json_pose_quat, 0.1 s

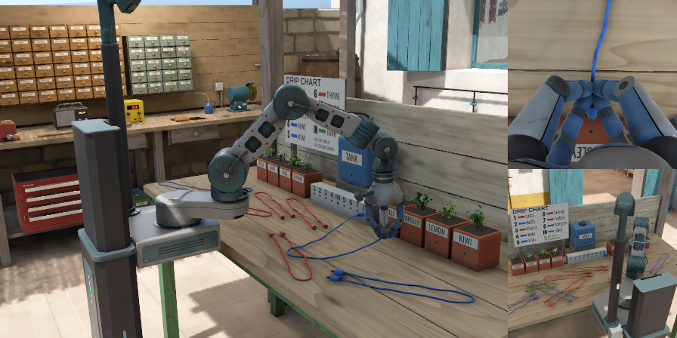R 569 -343 904, 6 1 -100, 68 73 5, 5, tips 0 -11 158, 11 0 159, 0 13 160, -12 0 160. Base. Camera -435 -1427 1466, 45 86 -24, 88 -48 -3
{"arm": {"position": [0.569, -0.343, 0.904], "rotation": [0.027, 0.367, 0.930, 0.014], "gripper": 0.005, "thumb": [0.000, -0.011, 0.158], "index": [0.011, 0.000, 0.159], "middle": [0.000, 0.013, 0.160], "ring": [-0.012, 0.000, 0.160]}, "base": [0.000, 0.000, 0.000]}

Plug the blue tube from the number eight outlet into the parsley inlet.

{"arm": {"position": [0.592, -0.342, 0.892], "rotation": [0.037, 0.373, 0.927, 0.019], "gripper": 0.000, "thumb": [0.000, -0.006, 0.156], "index": [0.003, 0.000, 0.155], "middle": [0.000, 0.003, 0.155], "ring": [-0.002, 0.000, 0.154]}}
